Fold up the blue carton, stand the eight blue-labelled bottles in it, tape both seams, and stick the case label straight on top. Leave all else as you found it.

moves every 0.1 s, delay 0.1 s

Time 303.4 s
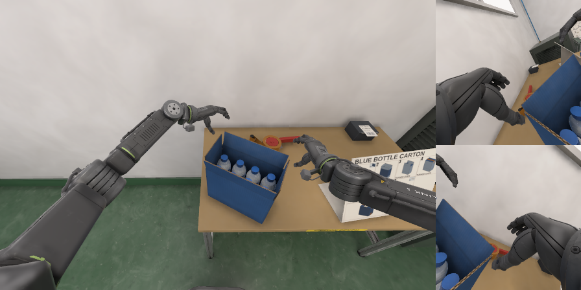C548 R565615345481584550513451586070t513498604i518581606m503580606r489581602l477581589e623570252 L501615382553584509432549445070t513502605i517419606m503420606r489419602l478421590e428591300 E501547

R498512499 L500512498
R497524499 L501524496e507507497
R494531499 L503531494e510511497
R491530501 L505531493e510511496
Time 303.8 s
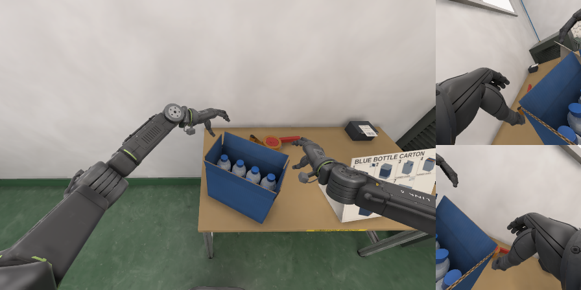C548 R565620345481584550513451586070t513498604i518581606m503580606r489581602l477581589e623572252 L501619382553584509432549445070t513502605i517419606m503420606r489419602l478421590e429592300 E501547

R487520504 L509521491
R483511507e490513517 L514512489
R480505509e489511520 L517505488
R478504510 L519504487
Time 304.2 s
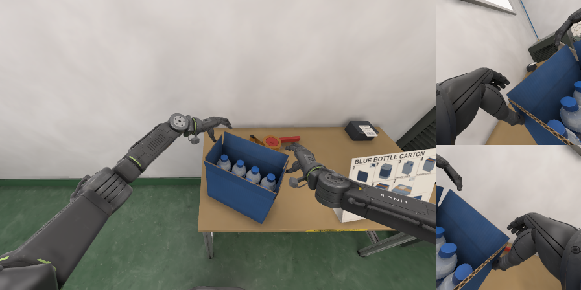C548 R561627347481584550513451586070t512498604i518581606m503580606r489581602l477581589e620577255 L504627379553584509432549445070t512502605i517419606m503420606r489419602l478421590e431596298 E501547

R477508511 L521508487
R477513512 L522513486
R479519511t506502501 L521520487t507499501
R481523510501501500500t507502501 L518524489t508499501
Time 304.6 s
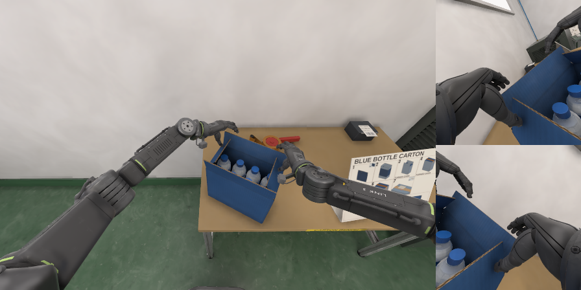C548 R554629351481585550512452587071t508496604i518581606m503580606r489581602l477581589e616581262 L511629376552585510431548446070t507502604i517419606m503420606r489419602l478421590e433597298 E501547

R486523507t508503501 L513524491t509499501
R490520505t509503501 L509521493
R494514502t507503501 L505514495500500499500t508499500
Ri500499500 Lt501497500i500502500r500504500l499501501
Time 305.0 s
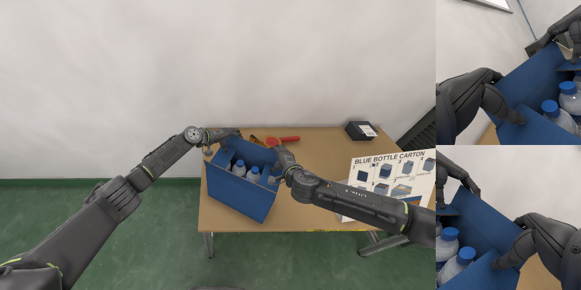C548 R550636353481584550513451586069t514499605i517582605m503580606r489581602l477581589e612586266 L515636373552585509432548445069t514501605i517418605m503420606r489419602l478421590e437601296 E501547

R498505499 Lt499494501i500504501m500502500r500505500
Rt502499500
Rt501498500i501497501l499501500 Lt498495501i500505501m500503500r500503500l500499500
Rt500497500i501496501 Lt498498500m500501500l500502501
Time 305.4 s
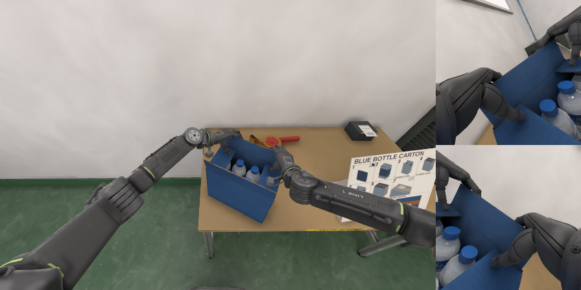C548 R550636354481584551513451586068t516501605i517583605m503580606r489581602l477581589e611588267 L516636374553584509432549445063t514496606i517419605m503421606r489424602l477422591e438601296 E501547

Rt499497499 Lt498500499i500504500l500499500
R497504496499500500500t499496499l500499501 L498504496t499503499i500502500l500501500
R493504491498500500500t498496499i500496501 L495504490499500502500t499504499m500499499
R490504485496499499500t498495499 L492504484499501503500i501500500
R487504482496499499500i500495501l501499500 L489503480499501503500t500506500m500499500l499500500
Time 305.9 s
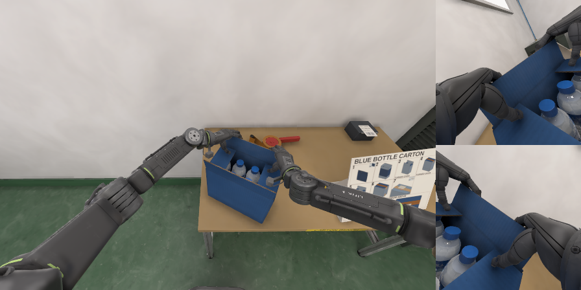C548 R549636353481584551513451586067t515501605i518582605m503580606r489581602l476581589e611588266 L515636373553585509432548445060t513494605i517421605m503422606r489425602l477424591e437602295 E501547

R486504480495499499500t498494499e500499502 L489503478498501504500l500499500e476499494
R486504480494499499500t499494499i500496500l500501500 L490503478498501505500e477497496
R486504481492498498500t499493499l500499501 L490503478497502508500t500506499e478493499
R484504481488498496500l500500501 L490504477497502511500e481490502
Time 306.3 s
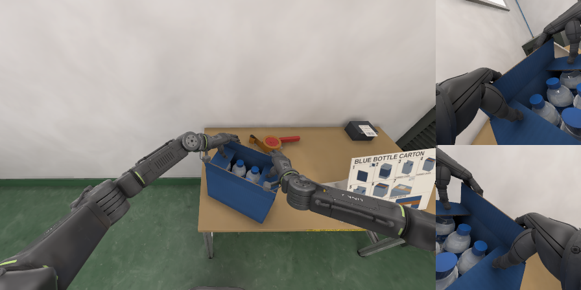C548 R546637347481587546513455589067t513500605i517579605m503580606r489581602l477581589e611587266 L512637366549587508429544445062t513495606i518420605m503421605r489425602l477424592e428602293 E501547

R484505482485497495500l500501500 L491504477496503515500i500501501
R484506482481497494500 L493506478495503518500
R485507485479496494500t500495499 L494507480494504520500r501500500
R486507488478496494500i502493502 L496508483494503521500m501502500
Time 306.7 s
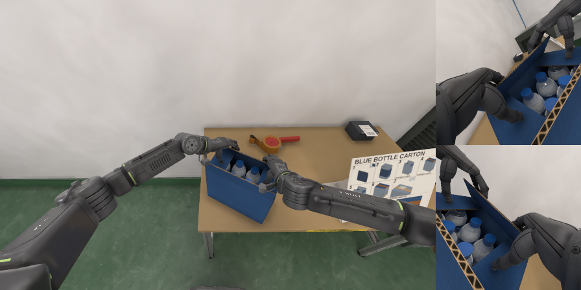C548 R542638341485593533509468594072t512497605i516583604m503582605r489581602l477581589e610586268 L509638360535593503422531445068t512497605i516416605m502418605r489424602l477424591e423598294 E501547

R489506492479492494500t500497499i503492502m501497500 L497501488495503518500
R492503497481484494500t500504501i501493501m501498500r500496500l500498501 L497488494497502513500
R496501502484477494500t501511502m501496501r501500500l500499500 L497473499m501503500r500495500l500495498
R498499504486471495500t501512502i500494501r500501500 L497461502500500502500t500502500i500500499
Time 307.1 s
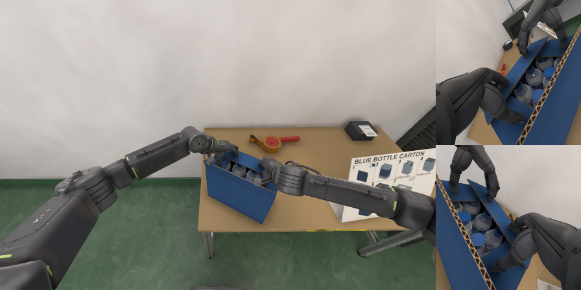C548 R539640339490599510501490599075t512495604i517581605m502585605r489580602l477582589e608583274 L508639356516599497416512446068t513500605i517420606m503419605r490424602l477424591e424593298 E501547

R501499505489468496500t500510501m502495501 L497454501501500500500m500499500
R505500503494466497500t500495499i501504500e504477506 L496450498502500498500i500499500m500499500
R508501503498465498500l499503499e505480503 L491456489502500498500
R510502502501466498500t500492499i501506499m502498501e504483502 L484470475502500497500e471490493
